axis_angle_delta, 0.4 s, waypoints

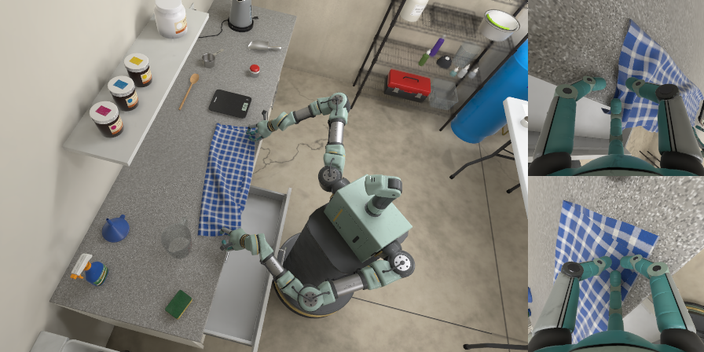R 126 -728 930, 46 -49 -74, -51 54 -67, 16, tips 0 -16 147, 14 8 146, -15 7 147. L 521 -285 932, 27 -62 -74, 29 -68 67, 34, tips 0 25 147, 22 -13 147, -21 -12 147. Camera 765 154 2348, -34 -38 -86, -84 53 10

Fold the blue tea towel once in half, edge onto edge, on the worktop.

right position: -1.2 -1.4 -0.1; gripper: 1.6; thumb: 0.0 0.0 0.0; index: 0.0 0.1 0.1; middle: 0.0 0.1 0.0
left position: 0.0 0.0 -0.3; rotation: 0.99 0.02 0.16 0.3; gripper: 3.9; thumb: 0.0 0.0 0.0; index: 0.1 -0.2 0.1; middle: -0.5 -0.7 0.2
